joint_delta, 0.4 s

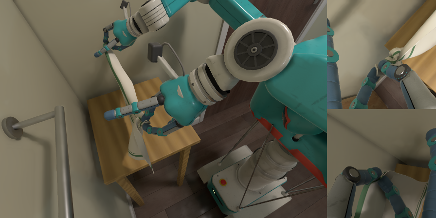R joints 128 89 -116 103 56 -71 -95, 575 -526 1080, 66 -56 -51, -37 35 -86, 0, tips 0 -9 122, 75 0 122, 0 3 118, -75 0 122. L joints 125 20 -78 64 -96 66 -18, 575 -123 1117, 65 -32 -69, -20 -95 25, 0, tips 0 4 124, 83 0 119, 0 -10 124, -75 0 122. Torso joints 316. Camera 613 60 1383, -24 -58 -78, -91 42 -3

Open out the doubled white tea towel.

R458511491537453516555500t500524481i500500500m500474477r499500500 L476510479563464478557499t500484490i501500498m500522486r499500500
